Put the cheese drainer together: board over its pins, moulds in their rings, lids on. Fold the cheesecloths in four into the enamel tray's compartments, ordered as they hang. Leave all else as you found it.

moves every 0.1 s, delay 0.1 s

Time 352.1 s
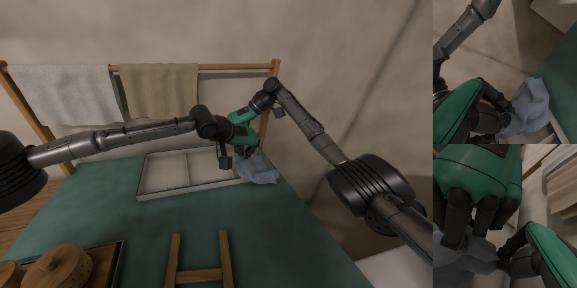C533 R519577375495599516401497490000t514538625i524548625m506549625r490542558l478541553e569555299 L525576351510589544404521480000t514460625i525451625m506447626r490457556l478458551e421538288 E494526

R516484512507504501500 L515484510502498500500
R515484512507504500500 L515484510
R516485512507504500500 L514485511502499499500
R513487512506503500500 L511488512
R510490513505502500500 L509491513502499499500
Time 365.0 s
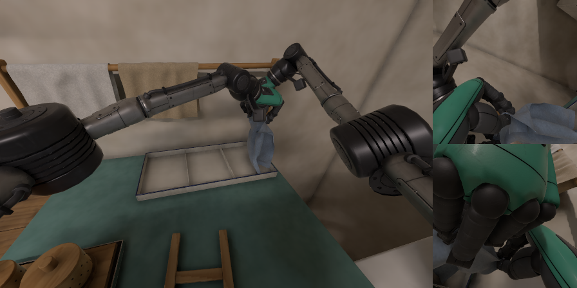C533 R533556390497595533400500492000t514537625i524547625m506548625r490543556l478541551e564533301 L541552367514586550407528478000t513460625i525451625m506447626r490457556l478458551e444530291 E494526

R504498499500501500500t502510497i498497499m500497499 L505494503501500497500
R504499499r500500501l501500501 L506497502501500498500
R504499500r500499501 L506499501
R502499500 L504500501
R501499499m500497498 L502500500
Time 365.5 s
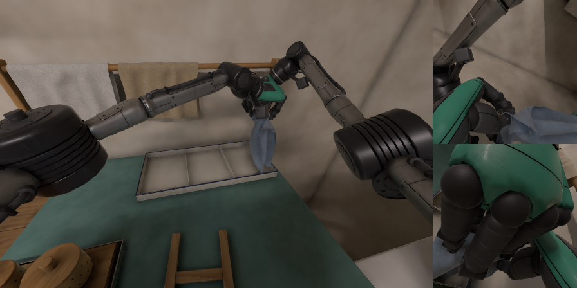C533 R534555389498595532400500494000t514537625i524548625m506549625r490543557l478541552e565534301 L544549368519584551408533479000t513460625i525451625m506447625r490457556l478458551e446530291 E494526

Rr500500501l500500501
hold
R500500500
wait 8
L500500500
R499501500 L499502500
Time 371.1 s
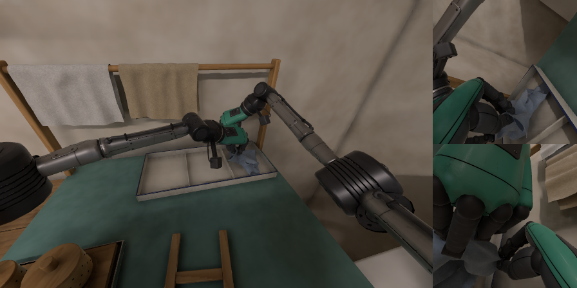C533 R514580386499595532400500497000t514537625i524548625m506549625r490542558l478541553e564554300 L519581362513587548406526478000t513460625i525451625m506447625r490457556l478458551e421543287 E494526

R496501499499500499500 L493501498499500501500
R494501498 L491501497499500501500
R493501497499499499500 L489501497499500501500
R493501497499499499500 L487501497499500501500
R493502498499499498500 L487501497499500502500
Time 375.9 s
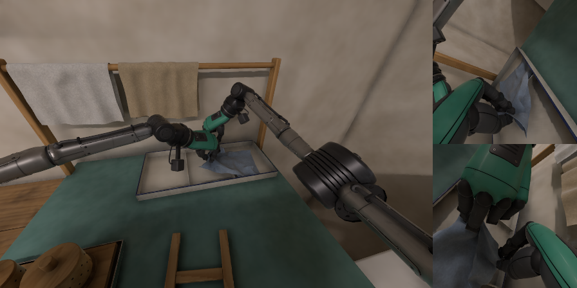C533 R500584380506597522401508491000t514537625i524548625m506549625r490543558l478541552e552550301 L495586357506591540405517475000t513460625i525451625m506447626r490457556l478458551e405543279 E494526

R516493505501502503500 L518491503500501500500
R517494505501501503500 L518491503
R517493505501501503500 L518490504501502500500
R517493505501502503500 L519492504
R518495504501502503500 L519494503
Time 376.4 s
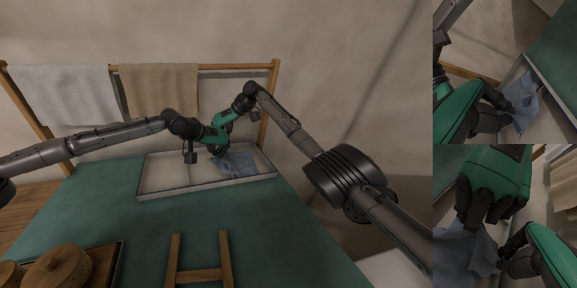C533 R507581383501597523400503494000t514537625i524548625m506549625r490543558l478541552e557551301 L504582359507591540404517477000t513460625i525451625m506447626r490457556l478458551e411541283 E494526

R519497504501502503500 L520495503500501500500
R519500503501502503500 L520497503500502500500
R518501503501502502500 L520500503500503501500
R519504503500502502500 L520502503500503501500
R519504503500502502500 L521501503e519498506
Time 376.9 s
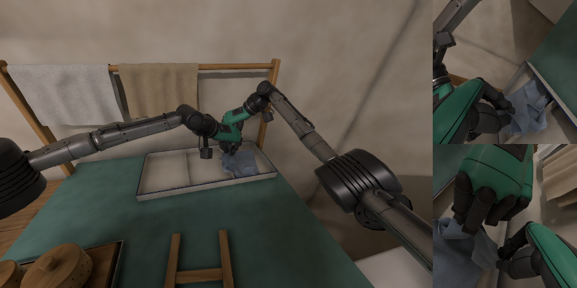C533 R516580385498597525400498498000t514537625i524548625m506549625r490543558l478541552e564553300 L514581361507592540403516480000t513460625i525451625m506447625r490457556l478458551e420541287 E494526

R520505503500502503500 L521502502500502500500e518498505
R520503502501502503500 L520502502501502500500
R518505502 L518505502500503501500
R516506502501501501500 L517506502
R514508502500501502500 L516508502500502500500
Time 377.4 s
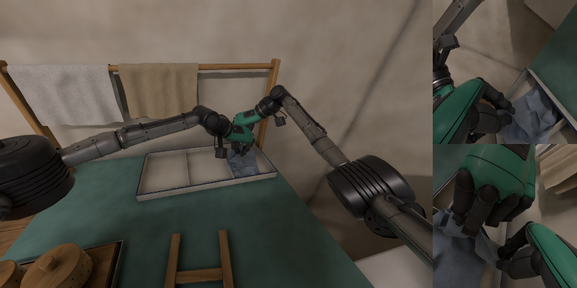C533 R526583386494597526400494501000t514537625i524548625m506549625r490543558l478541552e569556299 L524582362508592539402515484000t513460625i525451625m506447625r490457556l478458551e429541290 E494526

R513509502 L514509502501501500500
R512510501500501501500 L512510501
R511510501500502501500 L512510501500501501500
R512510501 L512511501
R512510501500501501500 L513510501500501500500
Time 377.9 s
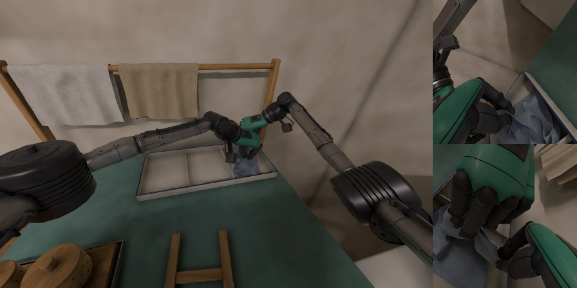C533 R532588387493596526400491503000t514538625i524548625m506549625r490543558l478541552e572558297 L531587363508592539402514486000t513460625i525451625m506447625r490457556l478458551e437544291 E494526

R511510501500501501500 L512510501501501500500
R510510501 L511508501500501500500
R507507501 L508506501500501501500
R505504501 L505504501
R502502501500501501500 L503502500
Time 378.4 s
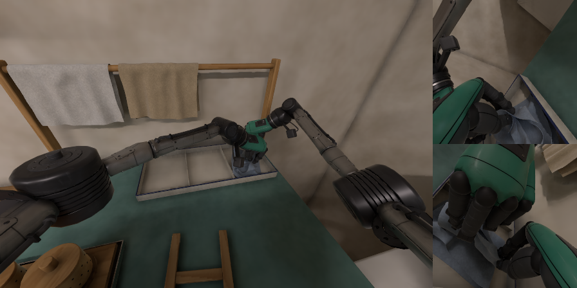C533 R537592387492596526401490504000t514538625i524548625m506549625r490543558l478541552e573559296 L536592364508592539402513488000t513460625i525451625m506447625r490457556l478458551e444546291 E494526

R501500500 L502501499
R500500499500500500500
hold
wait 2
L499500500
hold
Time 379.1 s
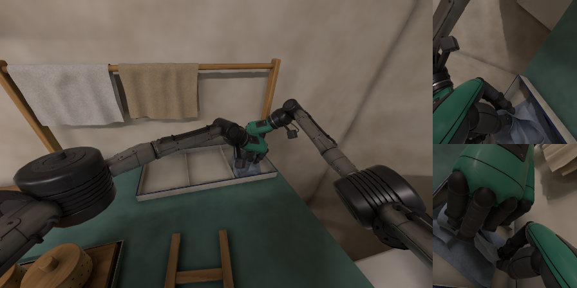C533 R537593388491596526401490505000t514538625i524548625m506549625r490543558l478541552e574559296 L536592364508592539402513488000t513460625i525451625m506447625r490457556l478458551e445547291 E494526

R498500499e505501499 L498502500500500501500
R496501497e506503498 L497504499499500502500e500498500
R495502496501500500500e505506496 L495507499498501503500e500498500
R495501496 L494506499498501503500
R495503495 L494509498498500503500
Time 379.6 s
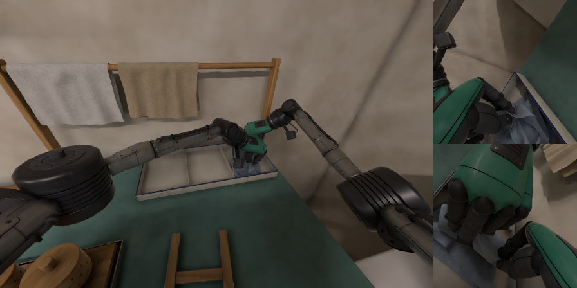C533 R536593387491596527401490505000t514538625i524548625m506549625r490543558l478541552e575560295 L535594363505593537401510488000t513460625i525451625m506447625r490457556l478458551e445546291 E494526

R495503496 L494510498498500502500
R496503497 L496510498498500502500
R497503497 L497509498
R499502498 L499507498
R500501499 L499505499
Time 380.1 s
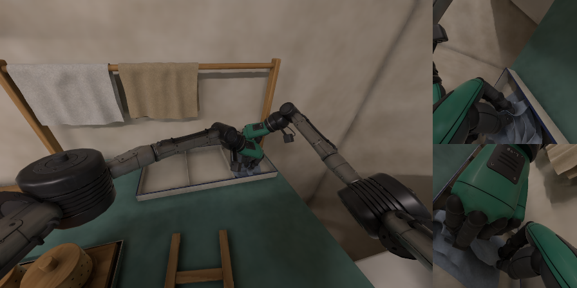C533 R534595385491596527401490505000t514538625i524548625m506549625r490543558l478541552e576563294 L533599362502594535401507488000t513460625i525451625m506447625r490457556l478458551e445548291 E494526

hold
R500501499500501500500 L500501500
hold
hold
hold
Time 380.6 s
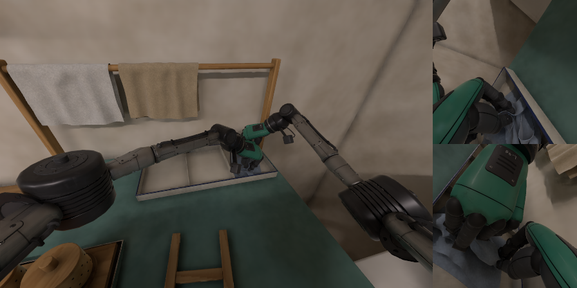C533 R534595385492596527401490505000t514538625i524548625m506549625r490543558l478541552e577564294 L532600362502594535401507488000t513460625i525451625m506447625r490457556l478458551e444548291 E494526

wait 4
L500501500
hold
hold
L501500500
L502501501
L503501501
L505500501
L506500501
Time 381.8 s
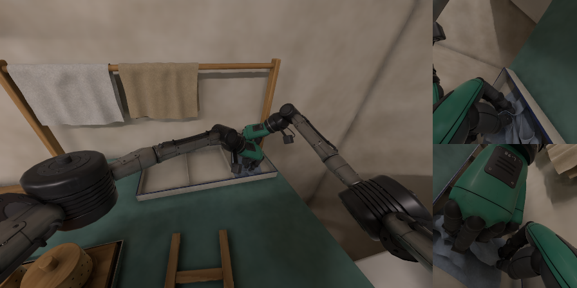C533 R534595385492596527401490505000t514538625i524548625m506549625r490543558l478541552e577564294 L533600363502594535401507488000t513460625i525451625m506447625r490457556l478458551e445548291 E494526

L508501502
L509500502
L509500502
L509500502
L509500502
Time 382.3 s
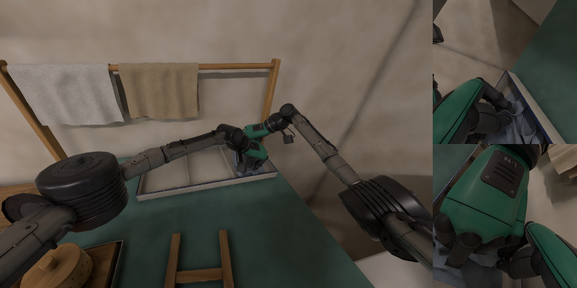C533 R534595385492596527401490505000t514538625i524548625m506549625r490543558l478541552e577564294 L537600363502594535401507488000t513460625i525451625m506447625r490457556l478458551e450549290 E494526

L509500502
R500499500 L508500502
L507500502
L505500501
L504500501
